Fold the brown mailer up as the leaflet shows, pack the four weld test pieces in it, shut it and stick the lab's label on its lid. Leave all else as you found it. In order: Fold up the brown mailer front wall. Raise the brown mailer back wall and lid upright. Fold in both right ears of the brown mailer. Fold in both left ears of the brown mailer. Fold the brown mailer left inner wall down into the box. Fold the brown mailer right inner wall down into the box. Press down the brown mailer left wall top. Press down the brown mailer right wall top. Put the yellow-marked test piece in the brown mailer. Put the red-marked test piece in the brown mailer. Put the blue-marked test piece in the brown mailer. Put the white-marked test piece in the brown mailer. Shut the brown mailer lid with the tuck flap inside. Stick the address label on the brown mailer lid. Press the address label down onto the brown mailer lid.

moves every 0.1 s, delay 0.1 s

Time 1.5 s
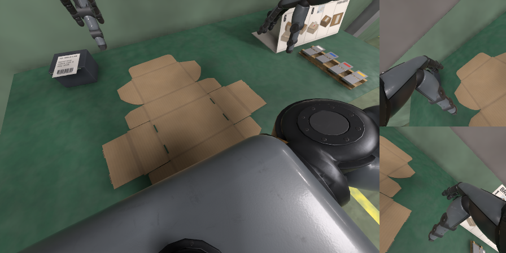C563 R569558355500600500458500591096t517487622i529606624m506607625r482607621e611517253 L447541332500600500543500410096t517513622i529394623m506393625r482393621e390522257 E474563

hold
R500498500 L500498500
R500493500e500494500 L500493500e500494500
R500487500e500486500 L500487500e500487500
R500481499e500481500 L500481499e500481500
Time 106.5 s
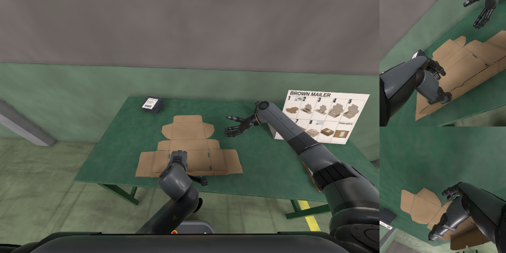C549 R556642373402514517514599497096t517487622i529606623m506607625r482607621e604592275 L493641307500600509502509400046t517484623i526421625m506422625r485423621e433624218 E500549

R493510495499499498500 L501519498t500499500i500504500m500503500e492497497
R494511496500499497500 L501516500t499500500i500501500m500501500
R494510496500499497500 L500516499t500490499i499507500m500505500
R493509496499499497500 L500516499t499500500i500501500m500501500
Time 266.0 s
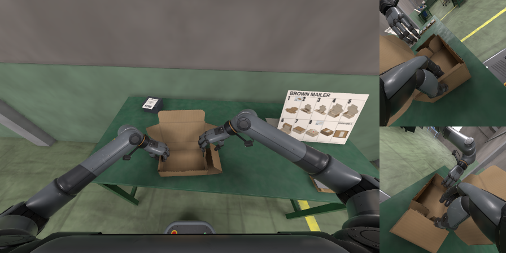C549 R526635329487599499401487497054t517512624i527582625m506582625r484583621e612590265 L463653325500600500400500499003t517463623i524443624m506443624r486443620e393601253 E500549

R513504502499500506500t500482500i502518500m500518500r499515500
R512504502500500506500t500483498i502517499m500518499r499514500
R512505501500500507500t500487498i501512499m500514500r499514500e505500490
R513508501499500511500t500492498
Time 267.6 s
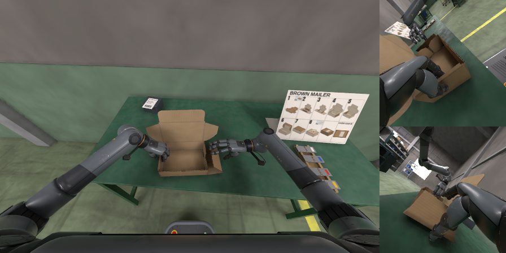C549 R539651329428569497431428498096t517487622i529602625m506607625r482607621e602607254 L463653325500600500400500499003t517463623i524443624m506443624r486443620e392601254 E500549

R497509501500500502500
R496506500
R495503500
R494501500500500500500
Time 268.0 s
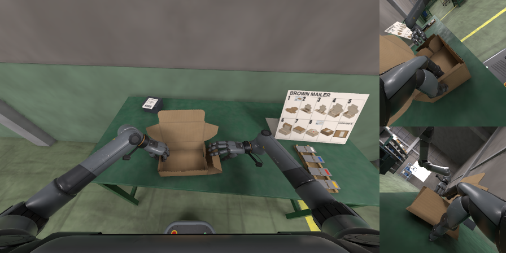C549 R537653329426567497433426498096t517487622i529602625m506607625r482607621e600608255 L463653325500600500400500499003t517463623i524443624m506443624r486443620e392601253 E500549

R494501500e500499501
R494501501
R493501502
R493500501
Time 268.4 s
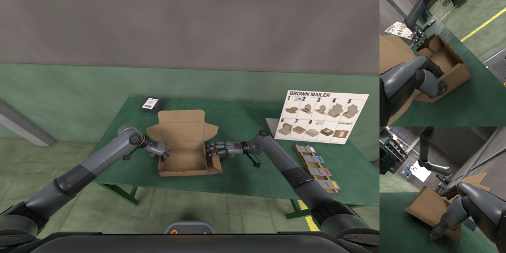C549 R535654329426567497433426498096t517487622i529602625m506607625r482607621e600608255 L463653325500600500400500499003t517463623i524443624m506443624r486443620e393601254 E500549

R493499501
R492500501
R492500501
R493498501
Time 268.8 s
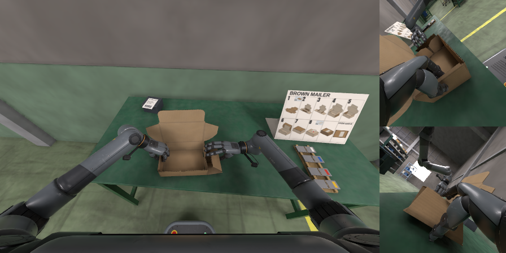C549 R532653329426567497433426498096t517487622i529602625m506607625r482607621e599609255 L463653325500600500400500499003t517463623i524443624m506443624r486443620e393601253 E500549

R495496500
R495496500
R495496501
R497497501
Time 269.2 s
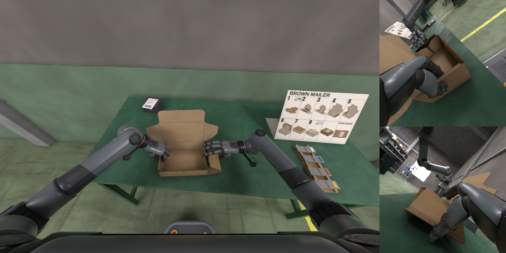C549 R530651329426567497433426498096t517486621i529602625m506607625r482607621e599609255 L463653325500600500400500499003t517463623i524443624m506443624r486443620e392601254 E500549

Rt501502501
hold
hold
R498500501t500501500i500497500m500495500r500495500
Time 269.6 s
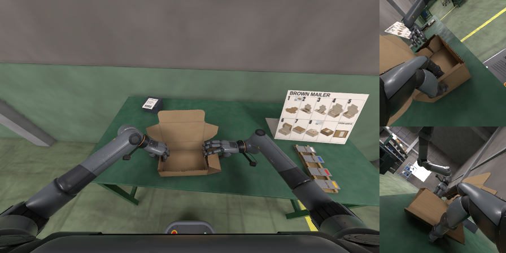C549 R530651329426567497433426498096t517487622i529602625m506607625r482607621e599609255 L463653325500600500400500499003t517463623i524443624m506443624r486443620e392601253 E500549

R498499501499500501500i499491500m500489500r501489500
R498498501i499490500m500488500r501489500
R498498501500501502500m500488500r501489500
Ri499494499m500488500r501489500
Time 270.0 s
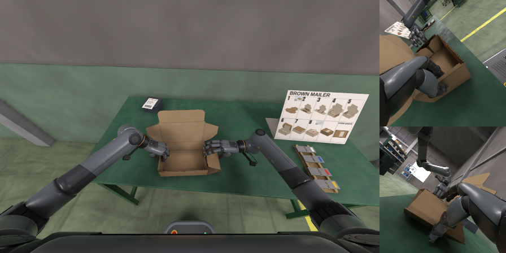C549 R530650329425566497434425498090t517486621i528591625m506594625r483595621e599609254 L463653325500600500400500499003t517463623i524443624m506443624r486443620e392601253 E500549

R498499501i499491499m500488500r501489500
R496498501i499490500m500488500r501489500
R493497501t500506502i500499500m500501500r500495500
R492497501500500499500t500511503i500502500m500502500
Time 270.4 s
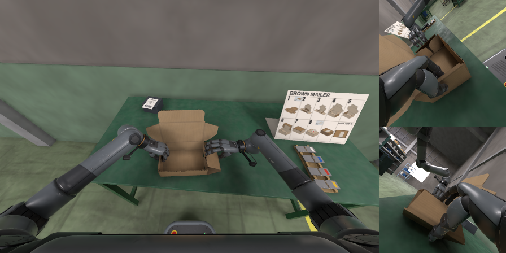C549 R528649329425566497434425499078t517487622i527582625m506582625r484582621e599609254 L463653325500600500400500499003t517463623i524443624m506443624r486443620e392601253 E500549

R493497501
R493498501500500498500t500512503i500497500m500496500r500496500
R493499501500500497500t500509502i500495500
R493499501500500497500t500508501
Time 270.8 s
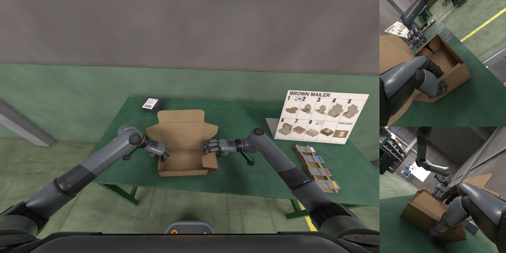C549 R526648329427568497432427499067t517499625i527582625m506582625r485579621e599609254 L463653325500600500400500499003t517463623i524443624m506443624r487443620e393601253 E500549

R492499500500500496500t500507500i500497499m500498499 L499507499
R491500501500500494500t500508500i500497500m500498499r500499500e506494503 Li499517493m500507498r499501500
R490500501500500493500t500509500i500496500m500497499r500498500
R490501501500500492500t501509500i500496500m500497500
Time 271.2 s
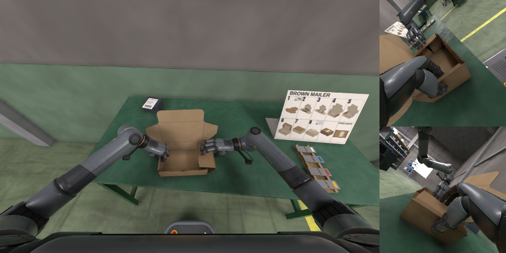C549 R522648329433574497426433498058t517504625i526578625m506580624r485578621e601607255 L463653325500600500400500499003t517463623i524443624m506443625r486443620e392601254 E500549

R491501500500500493500t500510500i500495500m500496500r500497500
R494500501500500496500t501510499i500495499m500496500r500497500
Rt501510499i500495499m500495500r500496500
Rt501508499i500496499m500495500r500495500
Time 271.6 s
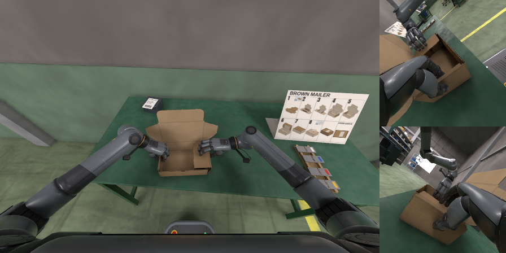C549 R520648329438579497421438498045t517512624i526572624m506575624r485574621e602606256 L463653325500600500400500499003t517463623i524443624m506443625r486443620e393601253 E500549

Rt500503499i500496500m500494500r501492500
R499501501500500499500t500503499i500495500m500494500r501491500
R498502501501500495500t500504499
R496502501501500489500t500506499i500497500m500496500r500495499
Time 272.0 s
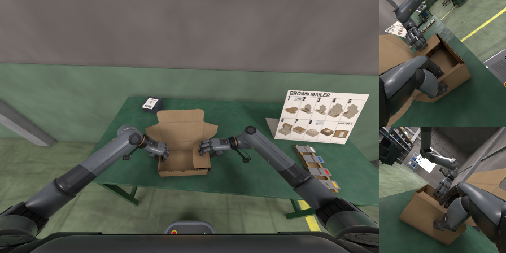C549 R520649329441581498419441498040t517512624i525568624m506569624r486565622e603605257 L463653325500600500400500499003t517463623i524443624m506443625r486443620e392601253 E500549

R495502501500500486500t500505500i500498500r500498499 Lr499502499
R495503501501500486500t500503500
R495504501501500486500t500501500i500500501
R495505501501500486500
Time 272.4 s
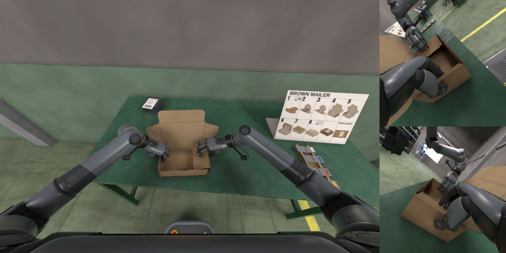C549 R519650329459591499409459497036t517514623i525566624m506567624r486564621e606601260 L463653326500600500400500499003t517463623i524443624m506443625r486443620e393601254 E500549

R496506501500500485500t500499500
R496507501500500485500i500501500
R497507501500500485500
R497507500501500485500t500507500i501506500m500506500r499507500
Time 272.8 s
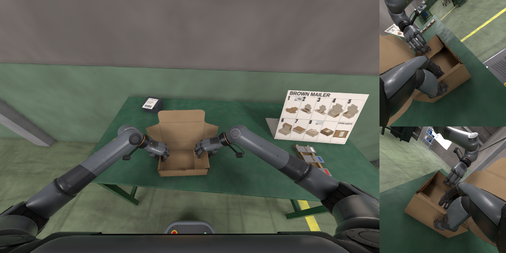C549 R518652329480598499402480497037t517513623i525568625m506567624r486564621e606597266 L463653326500600500400500499003t517463623i524443624m506443625r486443620e393601254 E500549

R496506500501500485500t500503500i501510500m500512500r499515500
R500500501499500503500m500514500r499515500
R502497502499500509500m500511500r499509500
Ri500502500m500502500r500502500
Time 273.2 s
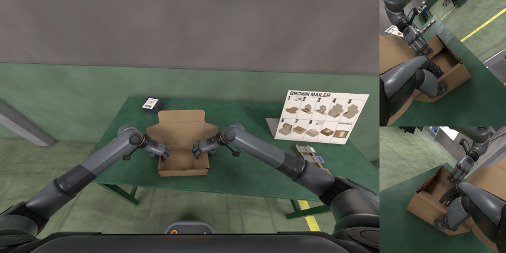C549 R518653329483599499401483497047t517516623i526578625m506581624r485578621e606597267 L463653325500600500400500499003t517463623i524443624m506443625r486443620e393601253 E500549

Ri500501500m500498500
Rm500496500
R499501501500500499500 Lm500508496r499501500
R499503500500500495500i500499500
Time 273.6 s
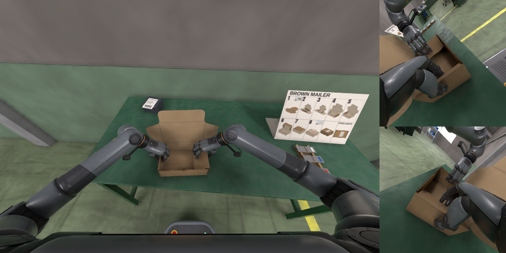C549 R518653329483599499401483497046t517516623i526579625m506578624r485578621e606597267 L463653325500600500400500499003t517463623i524443624m506443625r486443620e393601253 E500549

R499506500501500491500
R498507500501500489500
R498507500500500489500m500499501
R500508500500500493500
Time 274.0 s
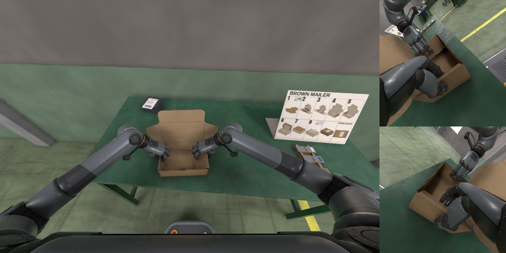C549 R518655329498600500400498497045t517516623i526578625m506578624r485578621e604596270 L463653325500600500400500499003t517463623i524443624m506443625r486442620e393601254 E500549

R502510501i500499500
R502510501
R502509501
R503508501
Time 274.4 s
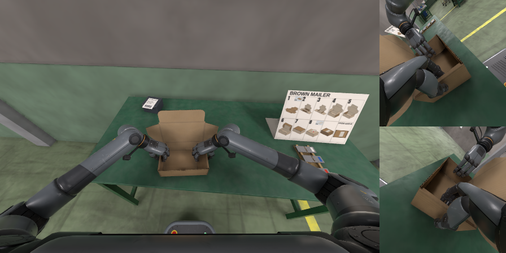C549 R519659329500600500400500497045t517516623i526578625m506578625r485578621e603597270 L463653325500600500400500499003t517463623i524443624m506443625r486442620e393601254 E500549

R504507501m500499499
R505506501
R505505501
hold
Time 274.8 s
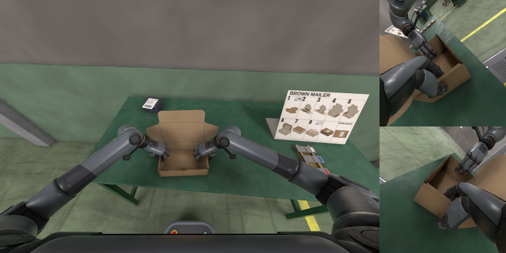C549 R521661329500600500400500497045t517516623i526578625m506577624r485578621e604597269 L463653325500600500400500499003t517463623i524443624m506443625r486442620e393601253 E500549

hold
hold
Rt500505500m500501500r500495500
hold
Rr500495500
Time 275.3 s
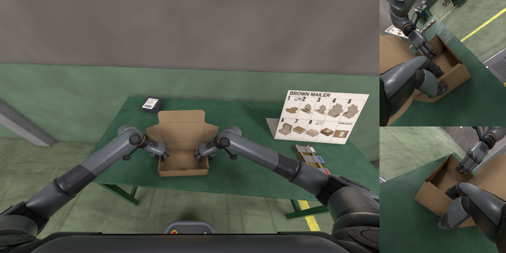C549 R521662329500600500400500497042t517519623i526578625m506578624r485575621e604597269 L463653325500600500400500499003t517463623i524443624m506443625r486442620e393601253 E500549

Rt500504500r500501500
hold
Rt500503500
Rt500503500
Rt500503500
Rt500503500
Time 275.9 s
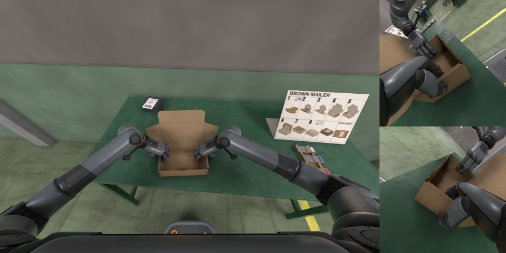C549 R521662329500600500400500497037t517524623i526578625m506578624r485576621e604597269 L463653325500600500400500499003t517463623i524443624m506443625r486442620e393601253 E500549

Rt500503500
Rt500503500
hold
Rt500502500
Rt500502500
hold
Rt500502500
hold
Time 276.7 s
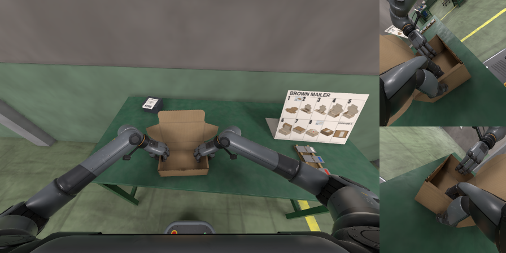C549 R521662329500600500400500497031t517530623i526578625m506578624r485576621e604597269 L463653325500600500400500499003t517463623i524443624m506443625r486442620e393601253 E500549

Rt499502500
hold
Rt500502500
Rt500502500
Rt500502500
Rt500499500
Rt501509497i499493499m500497500r500498500
Rt502520492i499486498m500493499r500497500
Rt504528488i499482496m500491498r500496499
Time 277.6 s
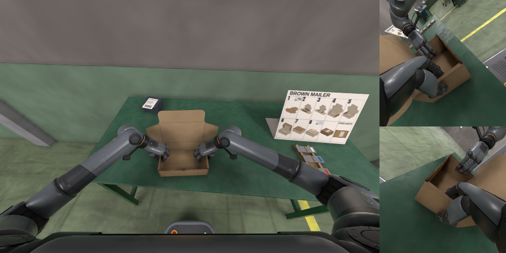C549 R521662329500600500400500497024t517535623i526575625m506576624r485575621e604597269 L463653325500600500400500499003t517463623i524443624m506443625r486442620e393601253 E500549

Rr500496499
Ri499484496m500493498r500496499
hold
hold
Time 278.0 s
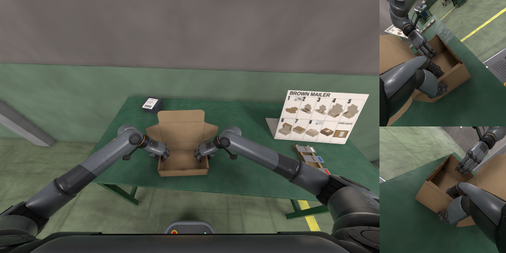C549 R521662329500600500400500497021t517536622i526573624m506574624r485573620e604597269 L463653325500600500400500499003t517463623i524443624m506443624r486442620e392601253 E500549

Ri499485497r500497500
hold
R499500501500500501500
R500500501500500503500m500495499r500496499
